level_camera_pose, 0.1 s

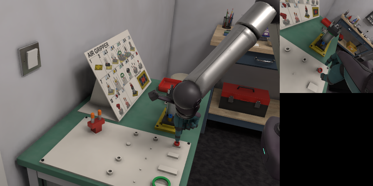R 168 536 749, -2 100 -2, 34 2 94, 18, tips 15 24 125, 15 70 126, 6 44 74, -9 40 66, -21 39 60. Base. Camera 588, 3 46 89, 100 -6 0
R542634437498600498534502594018t500500500i500500500m500500500r500500500l500500500 B500500500

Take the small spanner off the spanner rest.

R542633437498600498534502594018t500499500
